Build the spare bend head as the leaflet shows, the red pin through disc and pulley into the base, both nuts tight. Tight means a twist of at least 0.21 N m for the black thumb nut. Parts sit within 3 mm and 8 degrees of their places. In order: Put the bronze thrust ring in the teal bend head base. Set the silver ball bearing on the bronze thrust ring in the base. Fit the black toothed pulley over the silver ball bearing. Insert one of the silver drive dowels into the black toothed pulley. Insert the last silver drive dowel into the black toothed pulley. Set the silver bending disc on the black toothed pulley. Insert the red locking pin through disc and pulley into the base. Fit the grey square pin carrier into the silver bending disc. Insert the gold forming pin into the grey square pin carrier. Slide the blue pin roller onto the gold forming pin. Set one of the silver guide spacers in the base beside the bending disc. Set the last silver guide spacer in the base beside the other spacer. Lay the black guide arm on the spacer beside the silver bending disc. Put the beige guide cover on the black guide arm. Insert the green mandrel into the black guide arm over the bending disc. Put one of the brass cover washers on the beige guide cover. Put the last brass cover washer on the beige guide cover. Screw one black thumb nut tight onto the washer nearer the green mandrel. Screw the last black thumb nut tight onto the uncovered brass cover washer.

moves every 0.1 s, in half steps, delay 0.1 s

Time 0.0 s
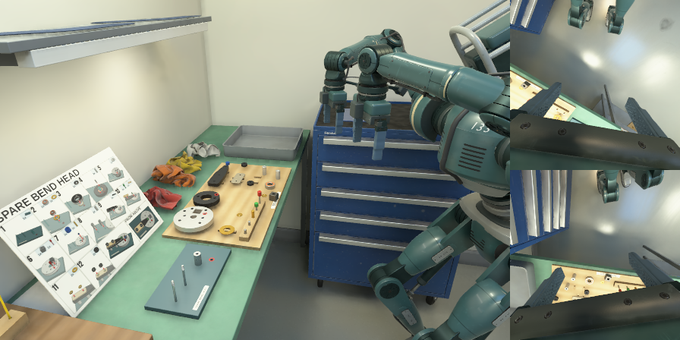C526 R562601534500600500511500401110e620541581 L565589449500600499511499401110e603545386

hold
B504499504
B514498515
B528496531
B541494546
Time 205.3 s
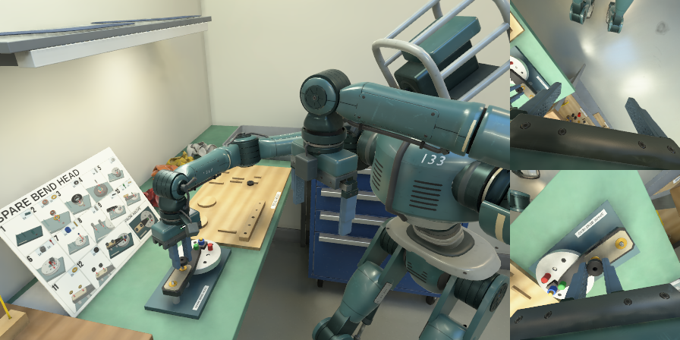C526 R446647421500600500434500425025e488599483 L522589376501600500551499414110e583546335

R499506501
R500506500
R500506500
R500506500
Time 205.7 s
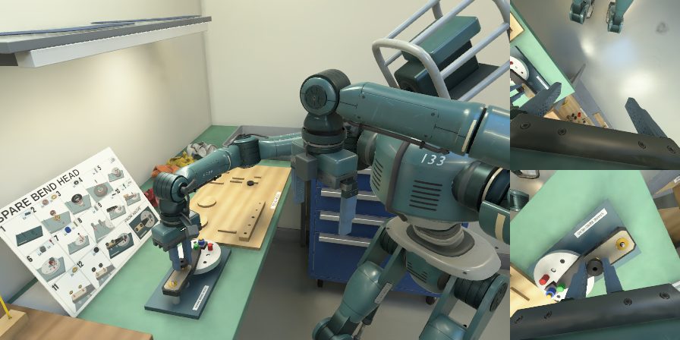C526 R446648421500600500434499425025e488599483 L522589376501600500551499414110e583546335

R500506500
hold
hold
R501504499500506500500
R501504499500540500500
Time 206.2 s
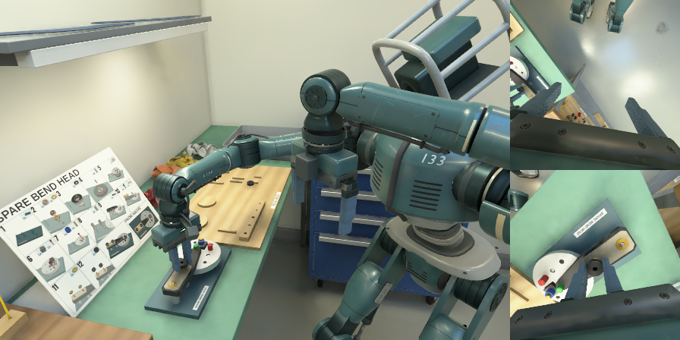C526 R446648421500600500434500425025e488599483 L522589376501600500551499414110e583546335

R501504499500576500500
R503504500499594499500
R503502500499598499500
R503502500500600497500
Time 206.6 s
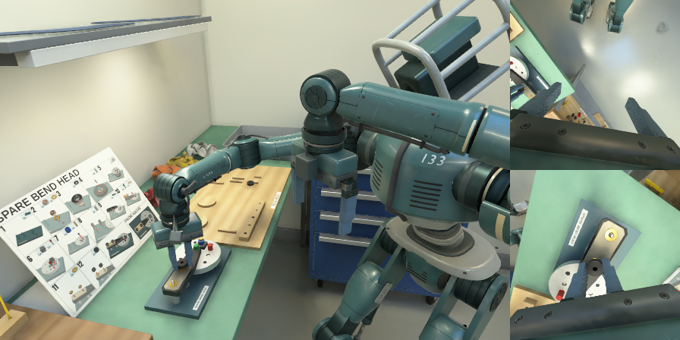C526 R445648421499600500405499468025e488600483 L522589376501600500551499414110e583546335

R503504500500600497500
R503504500499600499500
R503502500499600499500
R503502500499598499500
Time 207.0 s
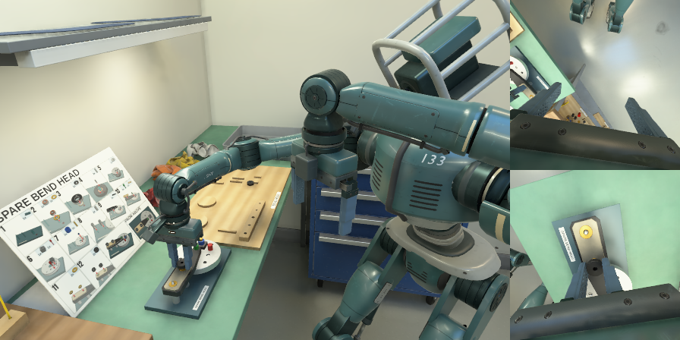C526 R445648421499600500407499537025e488601482 L522589376501600500551499414110e583546335

R503502500500598497500
R503502500497600497500
R503502500497602497500
R503502500497600497500
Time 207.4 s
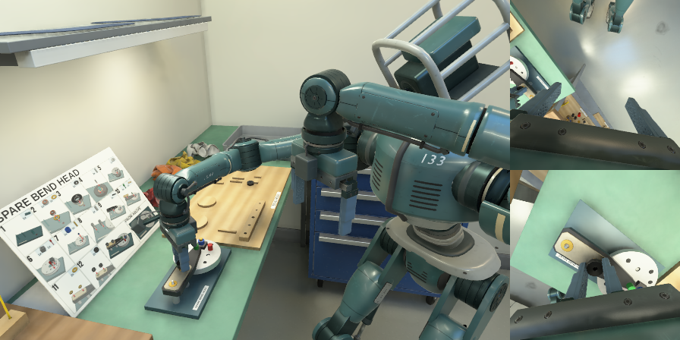C526 R445649421499600500453499588025e488602482 L522589376501600500551499414110e583546335

R503502500497600497500
R501502499499600499500
R501502499499600499500
R501504499497600497500
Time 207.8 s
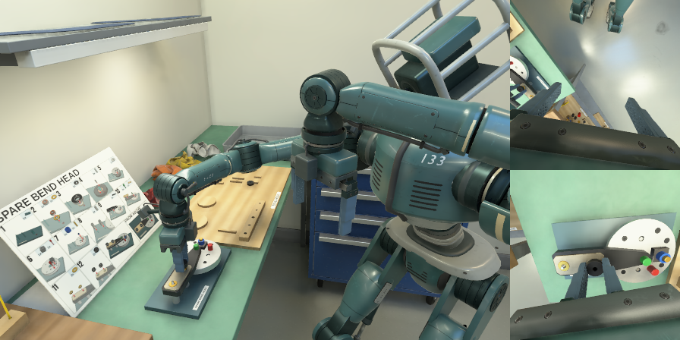C526 R445649421499600500522500597025e488603482 L522589376501600500551499414110e583546335

R501502499497598497500
R501502499499598499500
R501502499499600499500
R501502499499600499500
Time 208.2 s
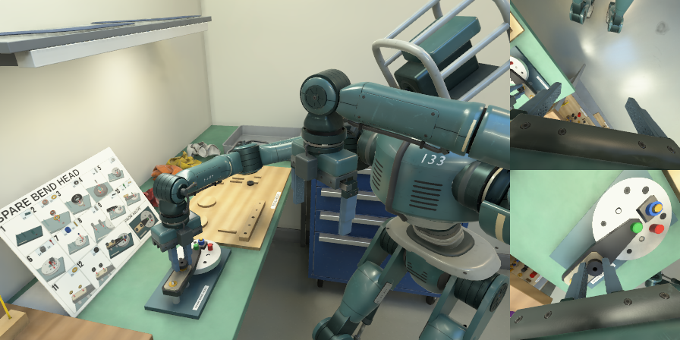C526 R446649421499600500581500559025e488604481 L522589376501600500551499414110e583546335

R501502499499598499500
R501502499499598499500
R501502499499596499500
R501502499499566499500
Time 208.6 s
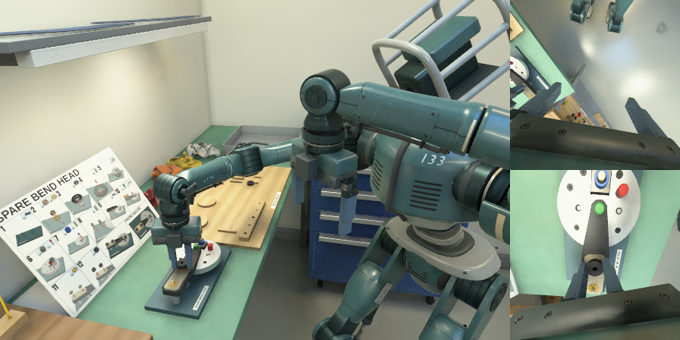C526 R446649421499600501600501493025e489606481 L522589376501600500551499414110e583546335

R501502499499528499500
hold
hold
R501502499499500499511
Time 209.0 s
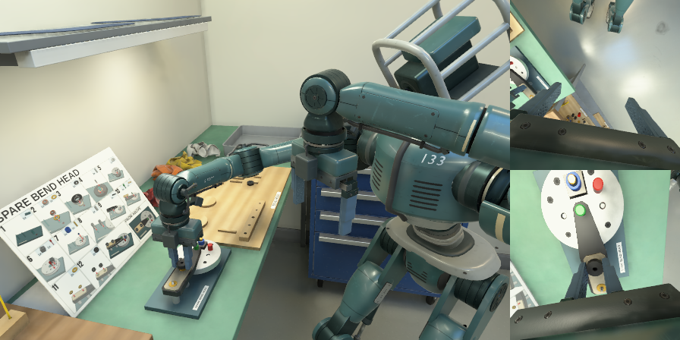C526 R446649421499600501596501472025e489606481 L522589376501600500551499414110e583546335

hold
hold
hold
R499500501500496500500
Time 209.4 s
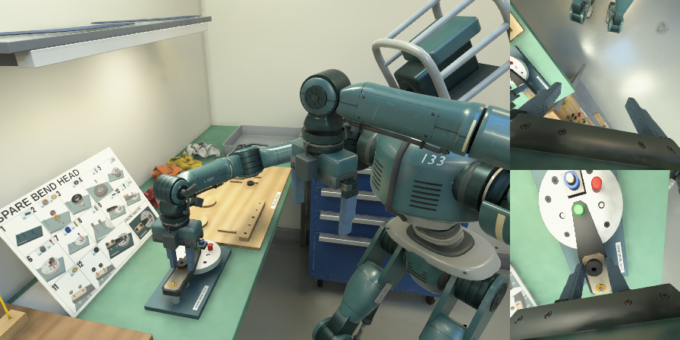C526 R446649421500600500596500472036e489607480 L522589376501600500551499414110e583546335

R499500501500462500500
R500500500499420501500
R500500500499394501500
R500500500501386501500
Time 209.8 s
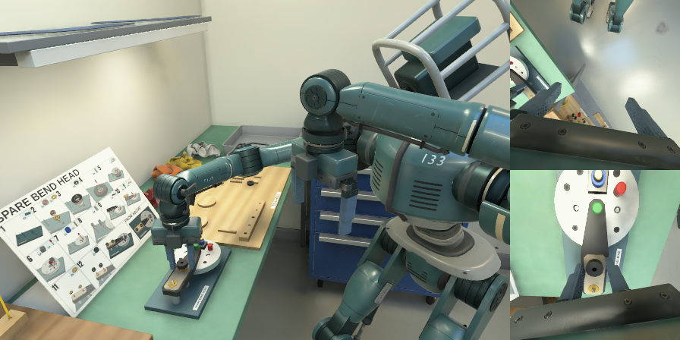C526 R446649421500600500600500508036e489606481 L522589376501600500551499414110e583546335

R500500500501384501500
R500500500500386500500
R500500500500386500500
R500500500501386501500
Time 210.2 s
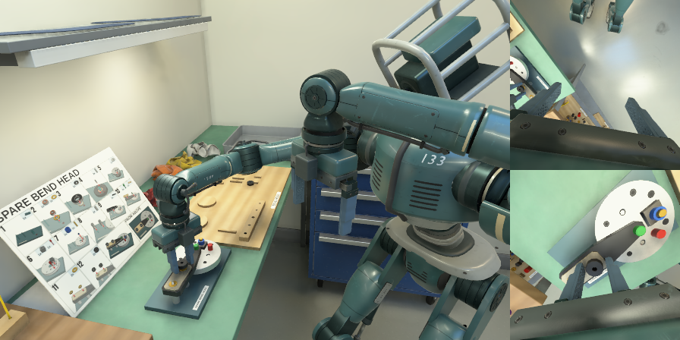C526 R446649421500600500561500579036e488604482 L522589376501600500551499414110e583546335

R500500500500386503500
R500500500499386501500
R500500500500386500500
R500500500501386501500
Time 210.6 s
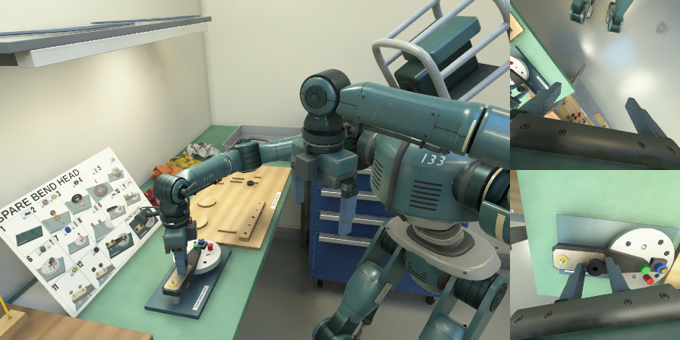C526 R446649421500600500484500599036e488603482 L522589376501600500551499414110e583546335

R500500500501384501500
R500500500500384500500
R500500500500386500500
R500500500499386501500
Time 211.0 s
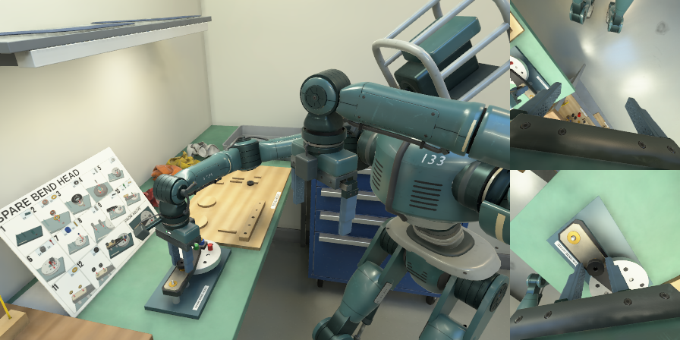C526 R446649421500600500417500555036e488601482 L522589376501600500551499414110e583546335

R500500500500384503500
R500500500501386501500
R500500500500386500500
R500500500500386500500
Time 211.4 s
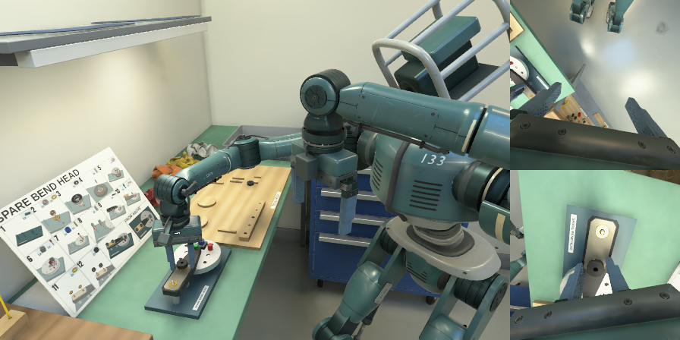C526 R446649421500600500403500477036e488600483 L522589376501600500551499414110e583546335

R500500500500386500500
R500500500501386501500
R500500500501386501500
R500500500500384500500
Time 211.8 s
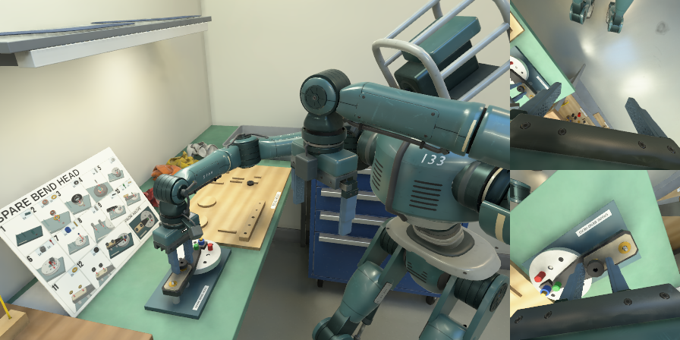C526 R446649421500600500451500413036e488599483 L522589376501600500551499414110e583546335

R500500500500384500500
R500500500500386500500
R500500500500386500500
R500500500500388500500
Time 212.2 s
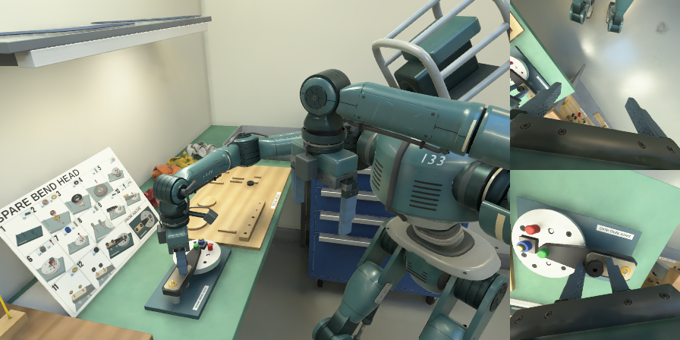C526 R446649421500600500530500405036e488598483 L522589376501600500551499414110e583546335

R500500500501422501500
R500500500500466503500
hold
R500500500500500500464
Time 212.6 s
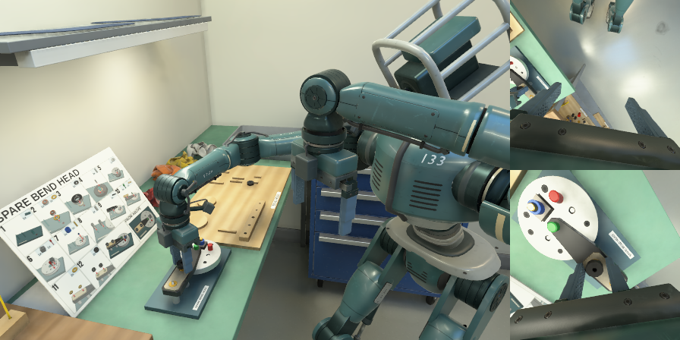C526 R446649421499600500569500428036e488598483 L522589376501600500551499414110e583546335

hold
hold
hold
R501500499499504499500
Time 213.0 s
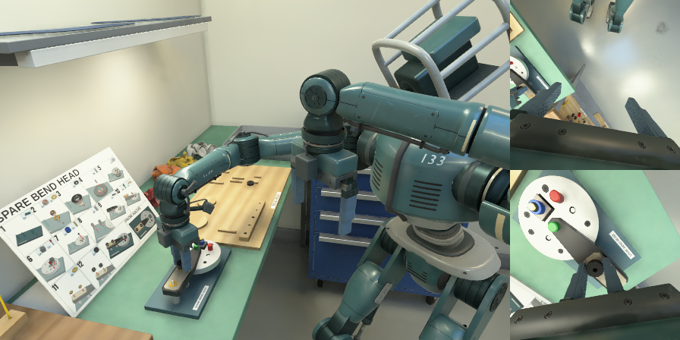C526 R446649421499600500569501428027e488598483 L522589376501600500551499414110e583546335

R501500499499538499500
R501500499499580499500
R501500499499606499500
R501500499499614499500
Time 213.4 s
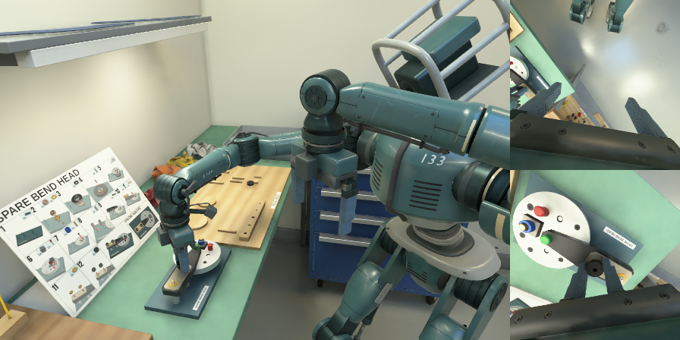C526 R446649421499600500538500408027e488598483 L522589376501600500551499414110e583546335

R501500499499614499500
R501500499499614499500
R501500499499614499500
R500500500499616499500
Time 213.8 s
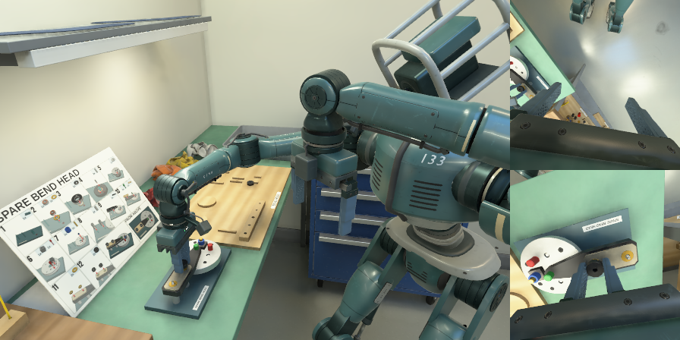C526 R446649421500600501458500409027e488599482 L522589376501600500551499414110e583546335

R500500500499616499500
R500500500497614500500
R500500500497614500500
R500500500499614499500
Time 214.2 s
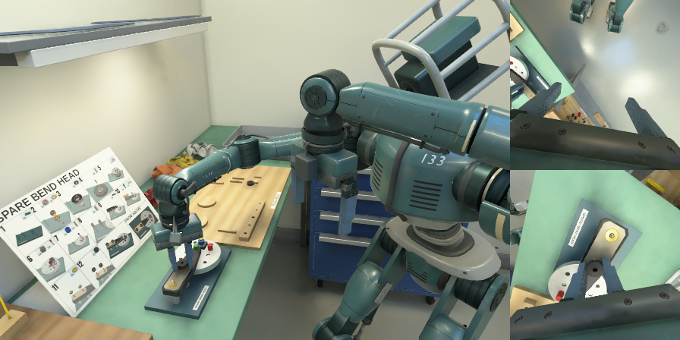C526 R446649421500600500405500469027e488600482 L522589376501600500551499414110e583546335

R501500501500616500500
R501500501500616500500
R503500500500616497500
R503500500500614497500
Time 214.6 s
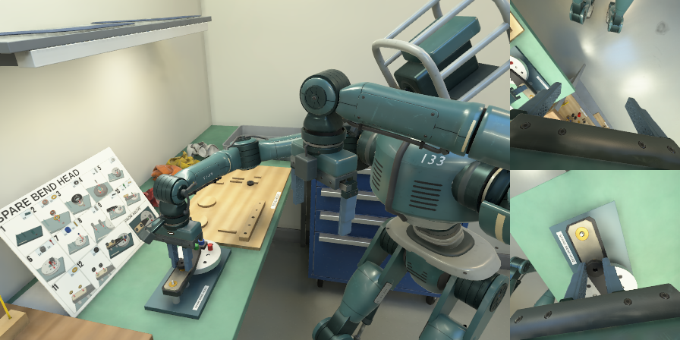C526 R445649421499600500413500549027e488601482 L522589376501600500551499414110e583546335

R503500500500614497500
R503500500499614499500
R503500500499614499500
R503500500499614499500
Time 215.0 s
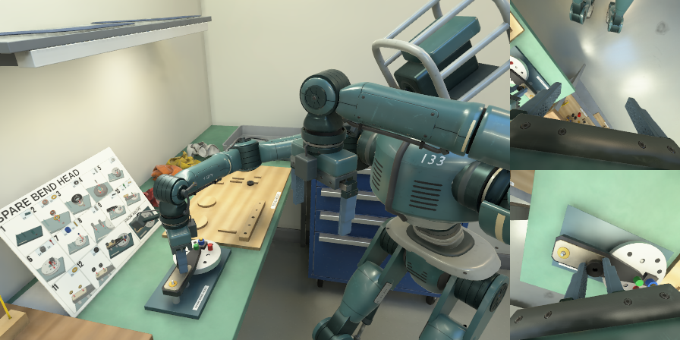C526 R445649421499600500476500597027e488602482 L522589376501600500551499414110e583546335

R501500499500614497500
R501500499497614497500
R501500499499614499500
R501500499499614499500
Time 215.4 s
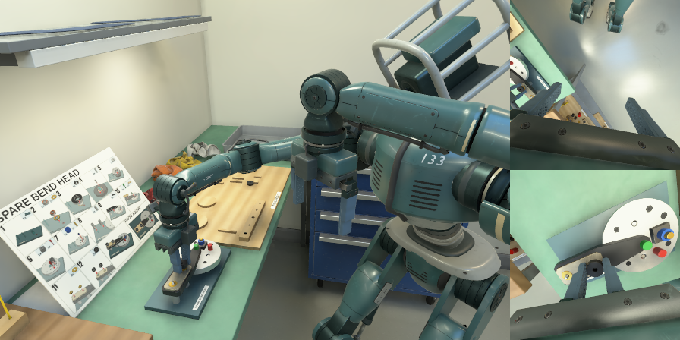C526 R445649421500600500555500584027e488603482 L522589376501600500551499414110e583546335

R501500499499616499500
R501500499499616499500
R501500499499616499500
R501500499499612499500
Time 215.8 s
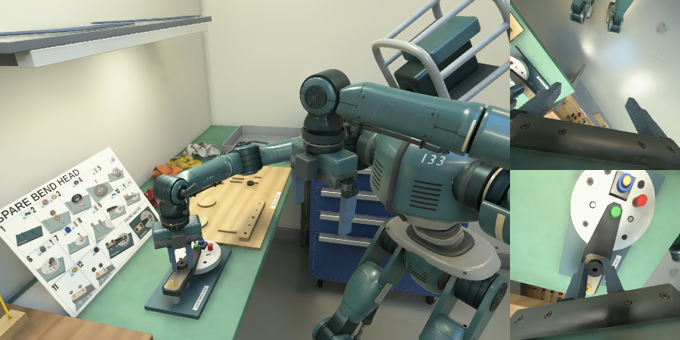C526 R446649421500600500599500516026e489605481 L522589376501600500551499414110e583546335

R501500499499576499500
R501500499500532500500
hold
hold
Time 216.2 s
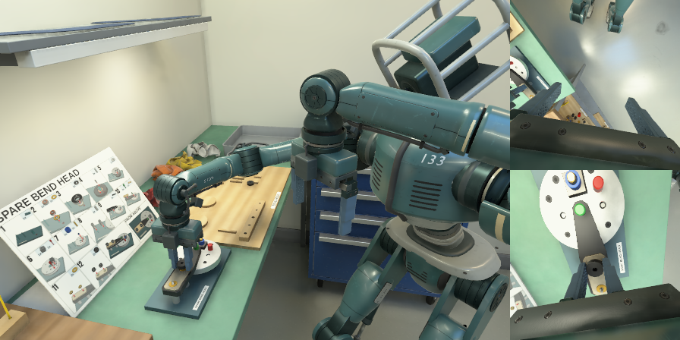C526 R446649421500600500596500472026e489606481 L522589376501600500551499414110e583546335

R501500499500500500510
hold
hold
R499500501
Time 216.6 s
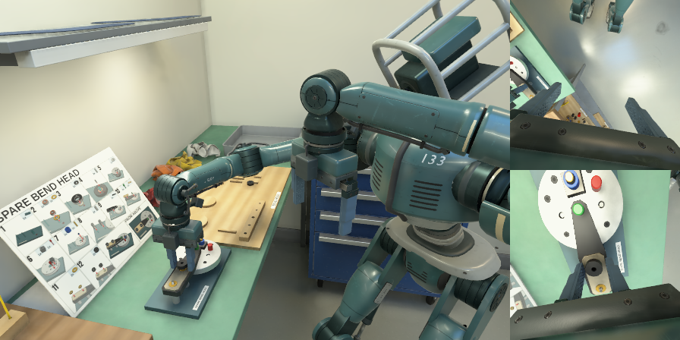C526 R446649420500600500596500472036e489606481 L522589376501600500551499414110e583546335

R499500501500496500500
R499500501500464500500
R500500500500420500500
R500500500500392500500
R500500500500386500500
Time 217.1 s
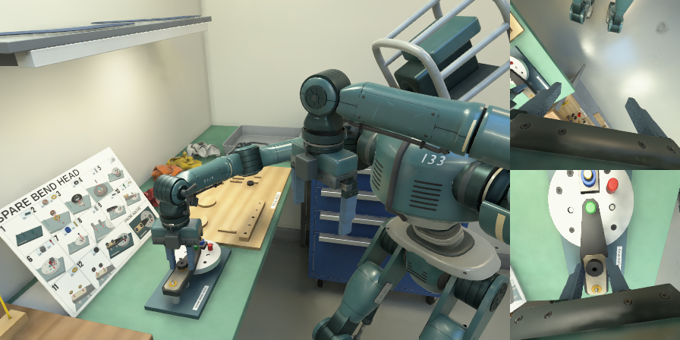C526 R446649421500600500600500498036e489605481 L522589376501600500551499414110e583546335

R499500501501386501500
R500498500500386503500
R500498500500384503500
R500500500500386500500
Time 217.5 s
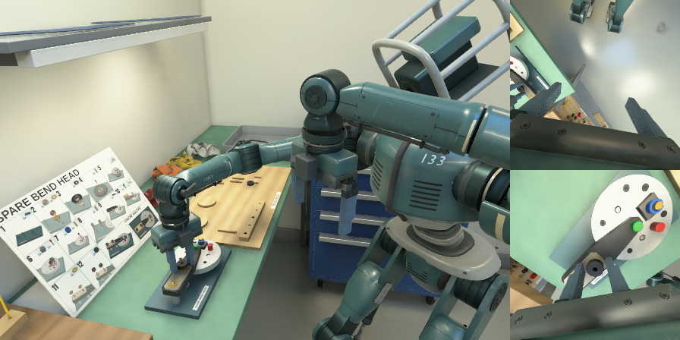C526 R446649421500600500569500572036e488604482 L522589376501600500551499414110e583546335

R500500500500386500500
R500500500501386501500
R500500500501386501500
R500500500500384500500
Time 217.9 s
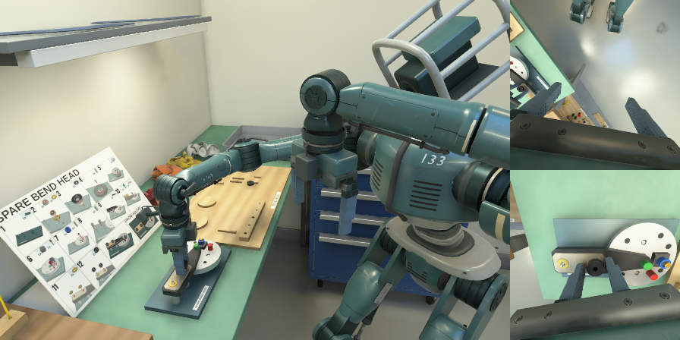C526 R446649421500600500495500600036e488602482 L522589376501600500551499414110e583546335

R500502500500384500500
R500500500499386501500
R500500500500386503500
R500500500501386501500
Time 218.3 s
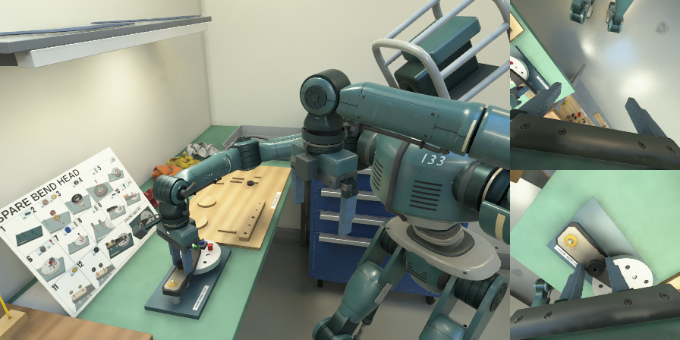C526 R446649421500600500423500564036e488601482 L522589376501600500551499414110e583546335

R500500500500384500500
R500500500500384500500
R501500501500386500500
R500500500500386500500
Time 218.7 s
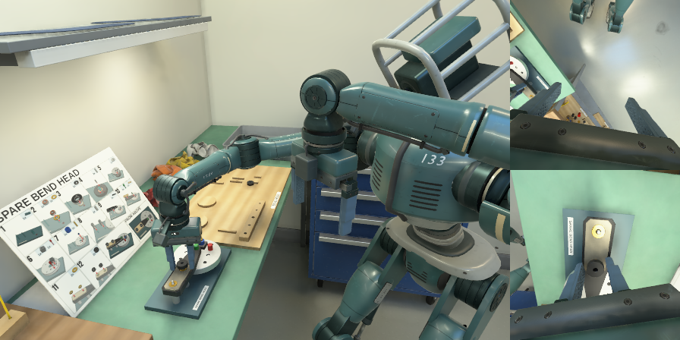C526 R446649421500600500401500487036e488600482 L522589376501600500551499414110e583546335

R500500500499386501500
R500500500500386503500
R500500500501384501500
R500500500501384501500
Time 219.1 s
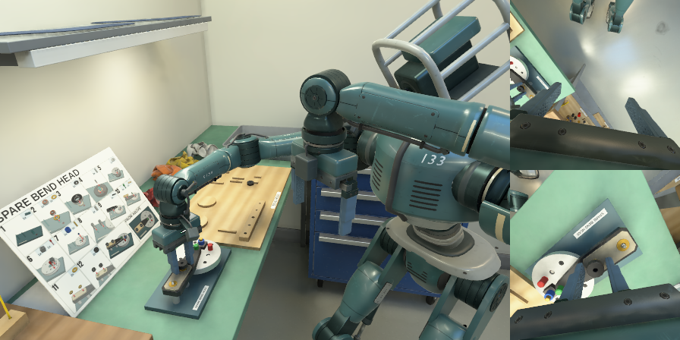C526 R446649421500600500442499419036e488599483 L522589376501600500551499414110e583546335

R500500500500386500500
R500500500500386500500
R500500500501386501500
R501500499501388501500
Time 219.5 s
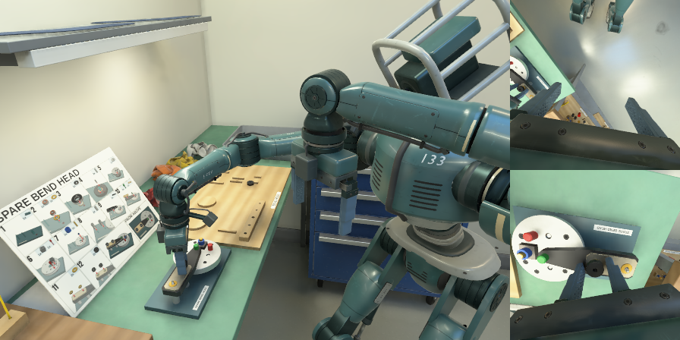C526 R446649421500600500520500402036e488598483 L522589376501600500551499414110e583546335

R500500500500422500500
hold
R500500500500494500500
R500500500500500500464
